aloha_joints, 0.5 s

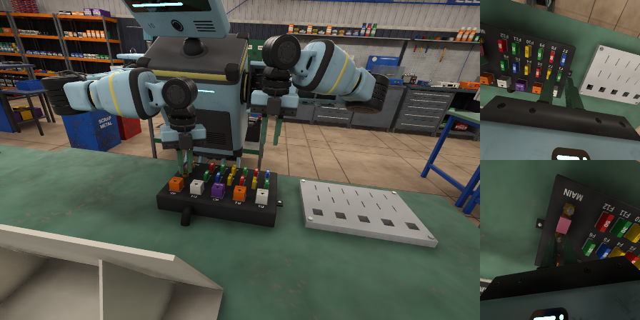R joints 117 3 -84 99 -91 96 -115, 401 66 73, 0 0 -100, -52 85 0, 13. L joints 126 68 -73 132 -72 106 -113, 360 291 171, 0 0 -100, 0 100 0, 21. Torso joints 379. Base. Camera 905 290 371, -89 -12 -44, -16 98 6
[2.195, 1.185, -1.266, 2.300, -1.249, 1.846, -1.977, 0.19, 2.041, 0.055, -1.473, 1.733, -1.592, 1.675, -2.015, 0.11, 0.379, 0.000, 0.000, 0.000]

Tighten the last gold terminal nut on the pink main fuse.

[2.196, 1.185, -1.266, 2.301, -1.249, 1.846, -1.976, 0.18, 2.034, 0.065, -1.467, 1.741, -1.594, 1.682, -1.434, 0.09, 0.379, 0.000, 0.000, 0.000]
